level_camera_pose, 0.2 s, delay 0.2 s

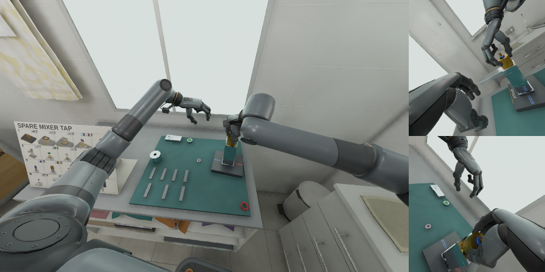R 117 393 424, 0 100 0, -16 0 99, 33, tips 15 20 123, 25 68 124, 6 71 125, -13 40 59. L -16 396 552, 34 94 5, -93 35 -12, 47, tips 17 -15 124, 26 -78 125, 6 -78 125, -13 -41 66. Base. Head 15 43. Camera 600, 0 68 74, 100 0 0
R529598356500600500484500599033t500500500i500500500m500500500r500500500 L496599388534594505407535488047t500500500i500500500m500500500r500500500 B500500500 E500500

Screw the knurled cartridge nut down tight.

R529598357500600500557500582018t505529492i499485495m500484495r500501498 Lm500501500
